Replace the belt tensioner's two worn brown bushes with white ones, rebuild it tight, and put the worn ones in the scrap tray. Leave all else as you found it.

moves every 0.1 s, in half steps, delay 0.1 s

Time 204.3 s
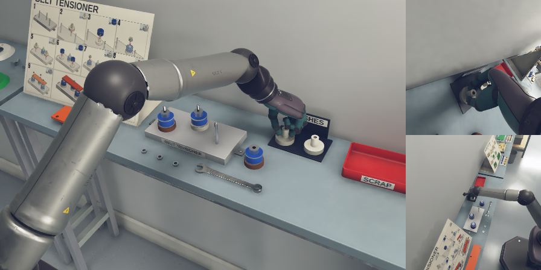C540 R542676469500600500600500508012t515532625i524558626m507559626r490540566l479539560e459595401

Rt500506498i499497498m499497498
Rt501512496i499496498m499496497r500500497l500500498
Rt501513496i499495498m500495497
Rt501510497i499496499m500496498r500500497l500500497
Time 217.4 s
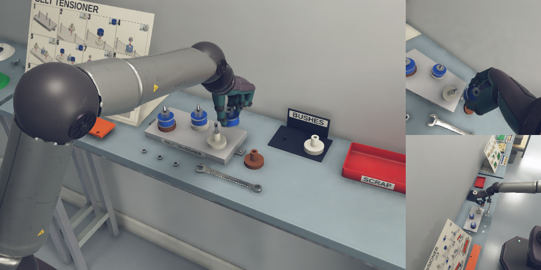C540 R505654460500600500551500586030t515523624i524567625m506570625r490542556l478542551e451573363

R458508523
R475508513i498490497m500483494r499501500
R488506504
hold
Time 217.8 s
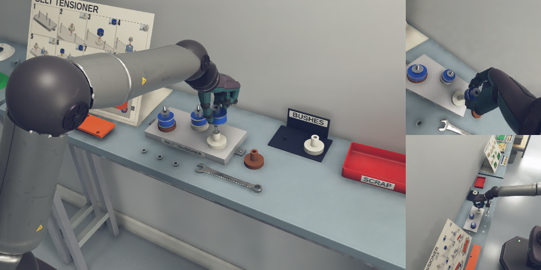C540 R498656464500600500551500586029t515523624i524565625m507570625r490543556l478542551e448572365

hold
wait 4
R498512501
R498526501
R498534501
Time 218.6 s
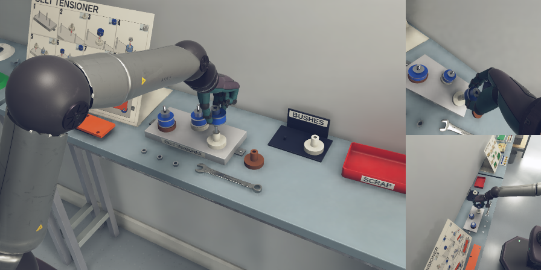C540 R498657464500600500551500586029t515523624i524565625m507570625r490543556l478542551e449572366

R498530501
R499526498
R499522498
R497520499
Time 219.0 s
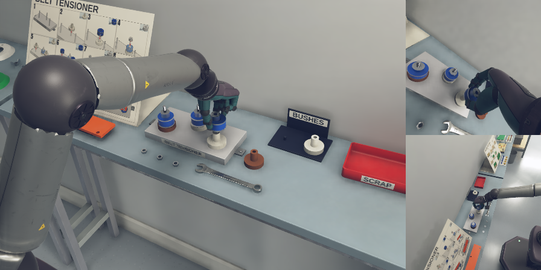C540 R498662464500600500551500586029t515523624i524565625m507570625r490543556l478542551e450573367

R496516500
R496512500
R495510498
R495510498
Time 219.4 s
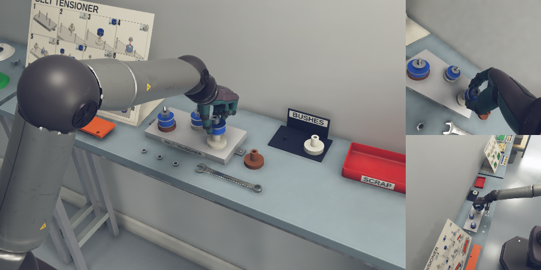C540 R498664465500600500551500586029t515523624i524565625m507570625r490543556l478542551e450573368

R497510499
R497506499
hold
hold
